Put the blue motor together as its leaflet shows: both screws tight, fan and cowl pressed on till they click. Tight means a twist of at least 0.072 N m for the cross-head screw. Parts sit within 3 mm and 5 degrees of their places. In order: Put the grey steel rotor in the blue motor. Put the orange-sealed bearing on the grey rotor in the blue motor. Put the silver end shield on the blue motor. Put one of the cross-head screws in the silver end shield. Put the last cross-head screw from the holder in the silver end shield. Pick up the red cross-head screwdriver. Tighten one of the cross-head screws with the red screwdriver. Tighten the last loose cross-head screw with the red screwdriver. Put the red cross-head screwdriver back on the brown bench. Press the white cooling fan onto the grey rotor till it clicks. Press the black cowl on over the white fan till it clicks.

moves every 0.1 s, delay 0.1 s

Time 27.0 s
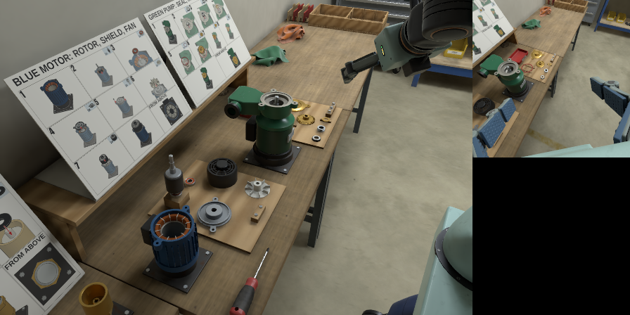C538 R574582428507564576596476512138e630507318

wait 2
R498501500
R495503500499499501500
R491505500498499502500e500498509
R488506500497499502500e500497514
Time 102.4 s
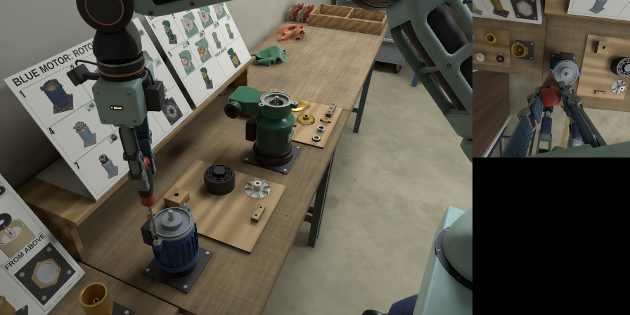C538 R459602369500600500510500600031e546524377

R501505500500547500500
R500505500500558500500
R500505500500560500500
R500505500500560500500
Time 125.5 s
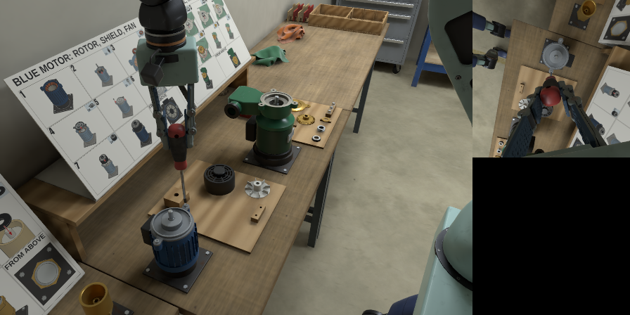C538 R471600393500600499403500477030e549515358

R501500500500441500500
R501500500500441500500
R500500500500441500500
R500500500501441500500
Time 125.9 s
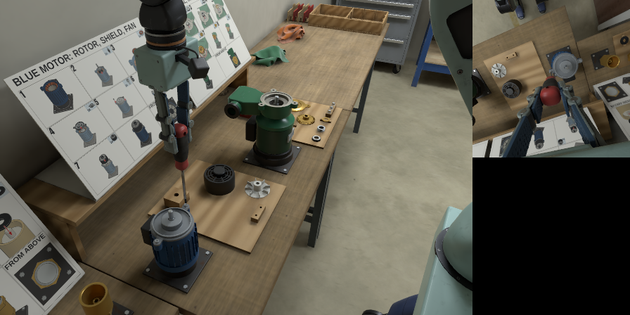C538 R471600393500600499458499409030e551515362

R501500501501441500500
R500500500500441500500
R500500500500441499500
R500500501501440499500
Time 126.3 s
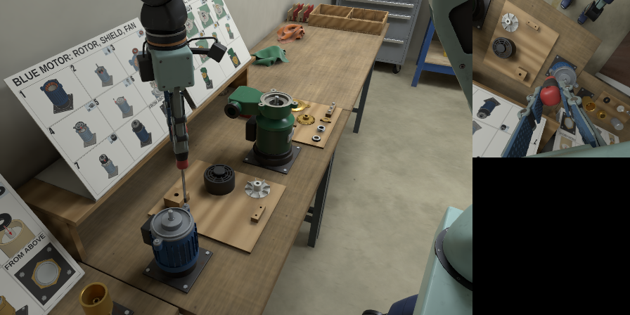C538 R471600393500600499544500410030e553515366

R500500500500440500500
R500500500500441500500
R500500501500440500500
R500501500500441500500
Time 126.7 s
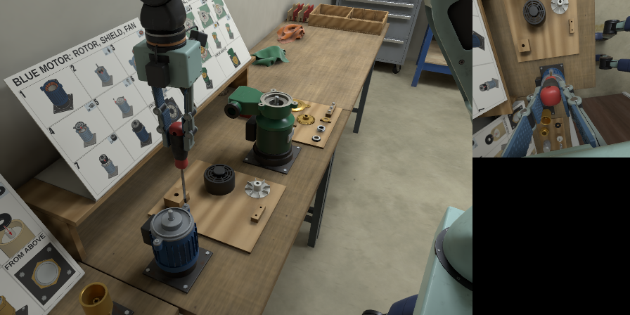C538 R471601394500600500598500480030e554516371

R500501500500441500500
R500500500500440500500e504505515
R500500500500440500500
R500500501500445500500
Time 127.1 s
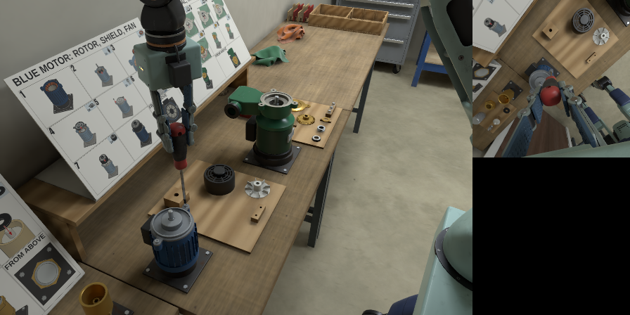C538 R471601394500600500569500572030e556518378

R500500500500465500500
hold
R500500500
R500500500500500500500
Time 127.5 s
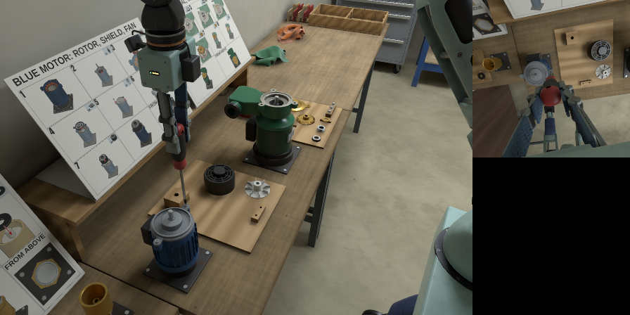C538 R471601394500600499534500594030e557519380

hold
hold
R500504500
R500508500500504500500
R500507499500525500500
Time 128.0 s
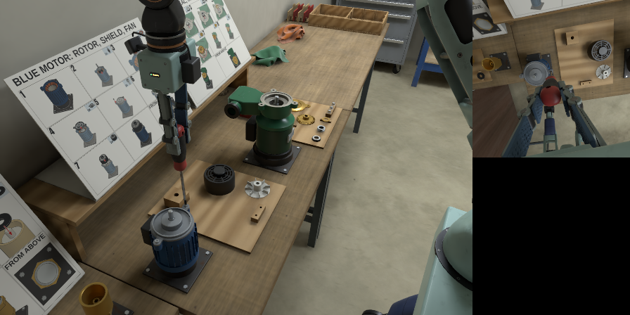C538 R471602394500600499536500593031e556519380

R501505499500547500500
R500505499500558500500
R500505500500560500500
R500505500499560500500
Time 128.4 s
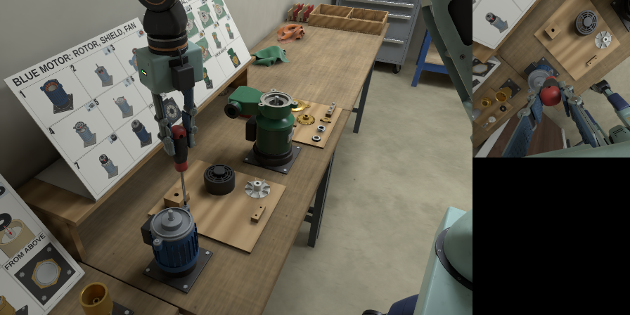C538 R471602393500600500591500541030e555517375

R500505500500560500500
R499505499500560500500
R499505500500560499500
R500505500500561500500
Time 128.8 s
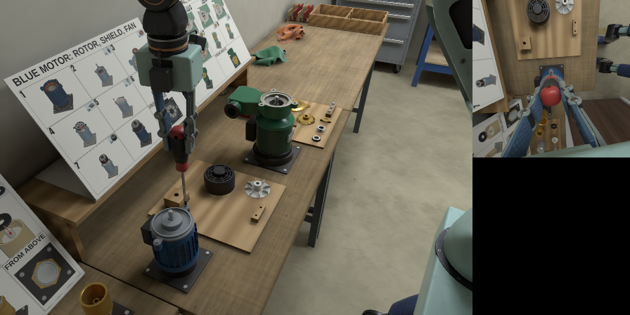C538 R471602393500600500594500465030e554516371

R500505500500561500500
R500505500500561500500
R500505500499560499500
R500505500500559500500
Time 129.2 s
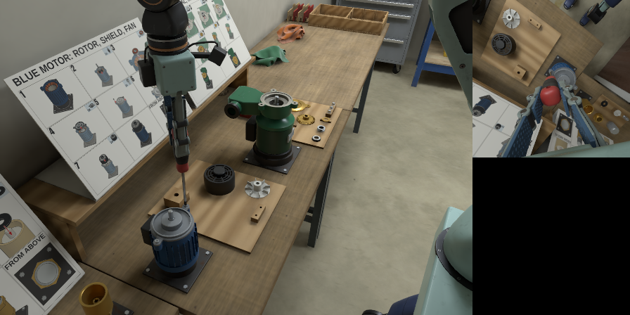C538 R471602393500600499530500405030e553515367

R500505500500560500500
R500505500500560499500
R499505500499560499500
R500505500500561500500
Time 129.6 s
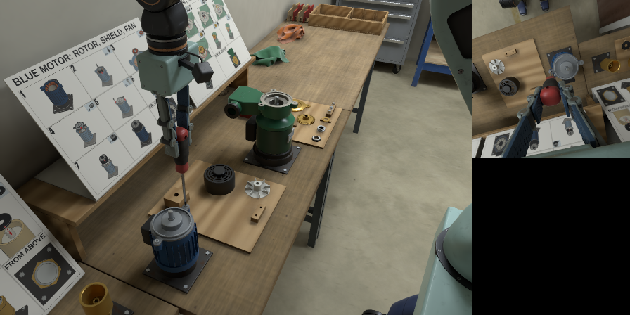C538 R471602393500600500444499417030e551515362

R500504499500561500500
R500504500499560500500
R500504500499560500500
R500504499500560500500
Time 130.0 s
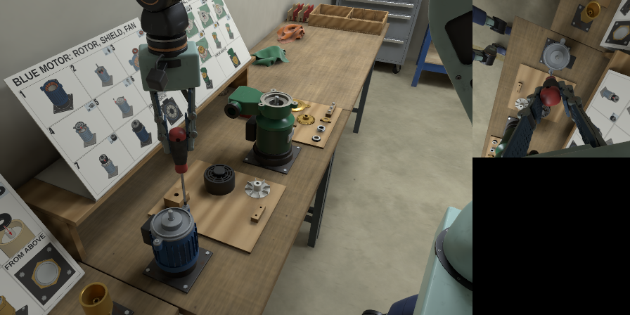C538 R471603394499600499400499503030e549515357

R500504499500561499500
R500504500499560500500
R500504500499560500500
R500504499500560500500
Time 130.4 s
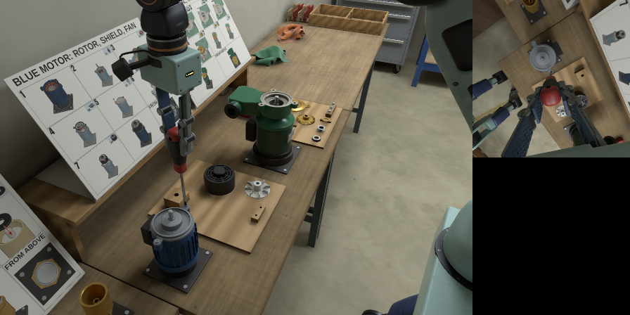C538 R471603394499600499440500580030e547515353

R500504499500560500500
R500504499500560500500
R500504500499556500500
R499504499500535500500
